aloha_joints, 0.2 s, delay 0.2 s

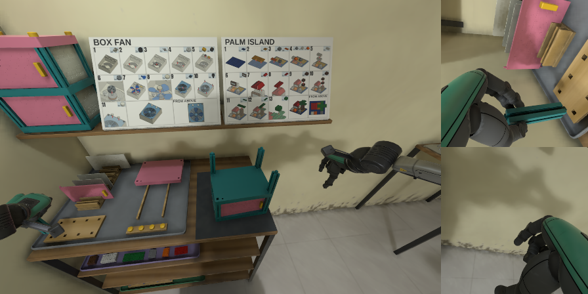R joints 88 94 -102 115 -128 49 -118, 439 -436 992, 3 6 -100, 92 -39 0, 44, tips 15 6 125, 15 87 125, 6 43 75, -10 40 66, -21 39 60. L joints 44 94 -75 110 15 -48 47, 409 564 943, 1 65 -76, -100 1 -1, 15, tips 15 -30 124, 23 -60 126, 7 -60 126, -10 -42 56, -22 -42 51. Torso joints 356. Base. Head -6 36. Camera 101 -9 1426, 79 -9 -61, -11 -99 0
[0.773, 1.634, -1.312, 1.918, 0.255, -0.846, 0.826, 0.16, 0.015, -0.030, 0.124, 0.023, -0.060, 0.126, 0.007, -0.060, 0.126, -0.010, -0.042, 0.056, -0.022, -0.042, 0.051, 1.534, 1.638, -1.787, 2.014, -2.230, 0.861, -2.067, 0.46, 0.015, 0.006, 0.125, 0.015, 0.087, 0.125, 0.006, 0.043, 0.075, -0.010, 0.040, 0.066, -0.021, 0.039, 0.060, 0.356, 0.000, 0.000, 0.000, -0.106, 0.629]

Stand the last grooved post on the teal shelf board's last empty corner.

[0.793, 1.678, -1.252, 2.142, 0.295, -0.919, 0.717, 0.01, 0.015, -0.041, 0.121, 0.022, -0.055, 0.124, 0.006, -0.055, 0.123, -0.010, -0.042, 0.056, -0.022, -0.042, 0.051, 1.534, 1.639, -1.787, 2.014, -2.230, 0.860, -2.067, 0.46, 0.015, 0.006, 0.125, 0.015, 0.087, 0.125, 0.006, 0.043, 0.075, -0.010, 0.041, 0.066, -0.021, 0.039, 0.060, 0.356, 0.000, 0.000, 0.000, -0.106, 0.628]
